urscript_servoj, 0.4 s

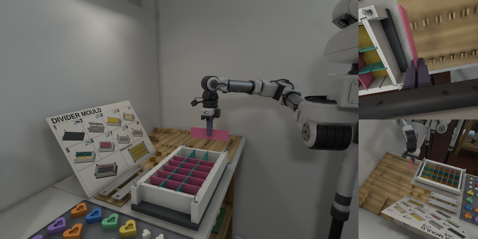R joints 77 103 -76 116 -72 96 41, 642 -119 119, 0 0 -100, 1 -100 0, 2. Torso joints 578. Base. Camera 401 711 397, 42 -88 -24, -91 -42 -3
servoj([1.3426, 1.8032, -1.3317, 2.0238, -1.2573, 1.6728, 0.7204])
rq_move(250)
set_torso([0.578])
set_base([0.000, 0.000, 0.0000])

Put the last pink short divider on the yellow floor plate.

servoj([1.2213, 1.8377, -1.3127, 2.0438, -1.2152, 1.6663, 0.8692])
rq_move(254)
set_torso([0.580])
